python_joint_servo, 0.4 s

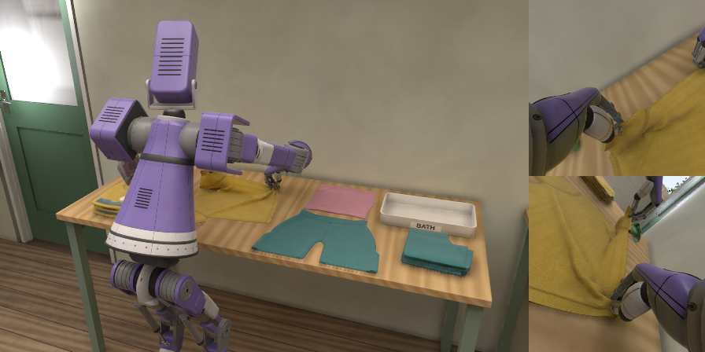R joints 87 29 -76 51 108 -54 -85, 617 -137 30, 21 0 -98, 5 100 1, 1, tips 16 42 122, 22 58 125, 4 58 125, -12 52 122. L joints 56 27 -39 111 15 -94 49, 528 130 108, 0 0 -100, -99 -14 0, 0, tips 16 -48 121, 23 -58 126, 3 -53 125, -12 -49 122. Torso joints 455. Base. Camera -1120 -778 879, 85 34 -39, 36 -93 -1
right.servo_j([1.513, 0.508, -1.330, 0.898, 1.889, -0.945, -1.489])
right.gripper.move(0.001)
right.move_thumb(0.016, 0.042, 0.122)
right.move_index(0.022, 0.058, 0.125)
right.move_middle(0.004, 0.058, 0.125)
right.move_ring(-0.012, 0.052, 0.122)
left.servo_j([0.986, 0.476, -0.676, 1.930, 0.266, -1.633, 0.859])
left.gripper.move(0.000)
left.move_thumb(0.016, -0.048, 0.121)
left.move_index(0.023, -0.058, 0.126)
left.move_middle(0.003, -0.053, 0.125)
left.move_ring(-0.012, -0.049, 0.122)
torso.move(0.455)
base.move(0.000, 0.000, 0.000)

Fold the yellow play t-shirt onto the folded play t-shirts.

right.servo_j([1.526, 0.430, -1.316, 0.720, 1.922, -1.037, -1.536])
right.gripper.move(0.000)
right.move_thumb(0.015, 0.041, 0.122)
right.move_index(0.021, 0.055, 0.124)
right.move_middle(0.004, 0.057, 0.125)
right.move_ring(-0.012, 0.058, 0.122)
left.servo_j([0.986, 0.478, -0.674, 1.932, 0.267, -1.634, 0.858])
left.move_thumb(0.021, -0.080, 0.100)
left.move_index(0.019, -0.031, 0.113)
left.move_middle(0.005, -0.042, 0.118)
